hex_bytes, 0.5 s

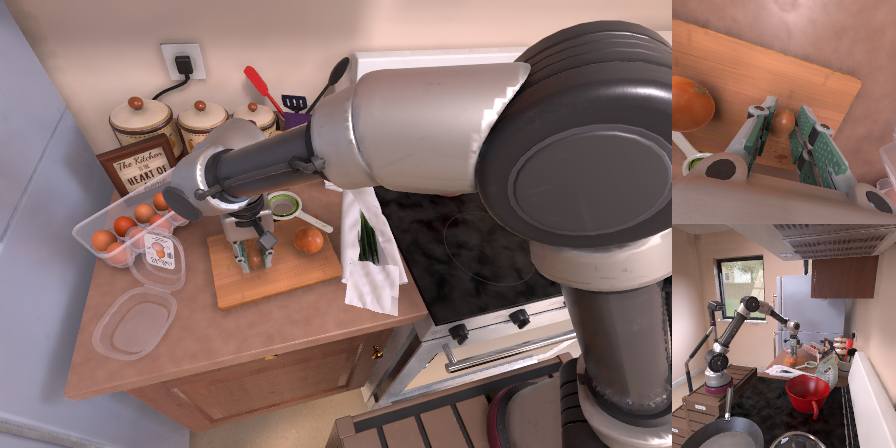R -122 535 366, -1 100 0, -94 -1 -35, 29. Camera 584, 6 76 65, 100 -7 0

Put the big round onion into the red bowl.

8007FF800800800800826
